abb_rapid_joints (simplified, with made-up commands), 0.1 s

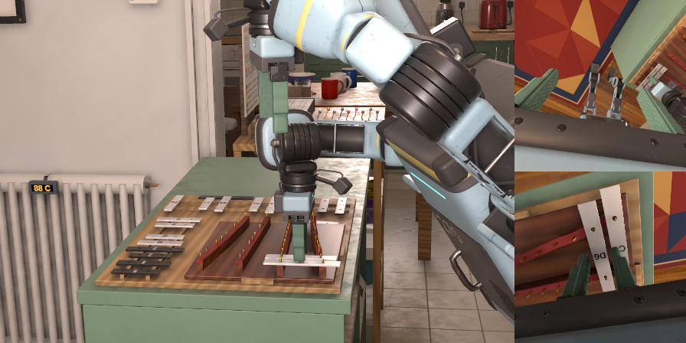R joints 121 35 -79 128 96 -99 -69, 380 -117 58, 0 0 -100, 31 95 -1, 30. L joints 164 25 -89 76 -55 115 -121, 471 146 366, 0 0 -100, 0 -100 0, 110. Torso joints 325. Base. Camera 679 1368 600, -14 -96 -25, -99 16 -3
T_ROB_R: MoveAbsJ [120.9,35.3,-78.6,127.9,95.7,-99.3,-69.2], v10, fine, tool0;
T_ROB_R: g_MoveTo 30.1;
T_ROB_L: MoveAbsJ [164.2,25.2,-89.3,76.2,-55.1,115.2,-120.7], v10, fine, tool0;
T_ROB_L: g_MoveTo 110.0;
Set_torso [325.1];
Set_base [0.0,0.0,0.0];

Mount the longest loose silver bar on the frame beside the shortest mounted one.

T_ROB_R: MoveAbsJ [121.7,35.1,-77.7,127.6,97.1,-100.0,-69.1], v40, fine, tool0;
Set_base [-0.1,-0.2,0.0];
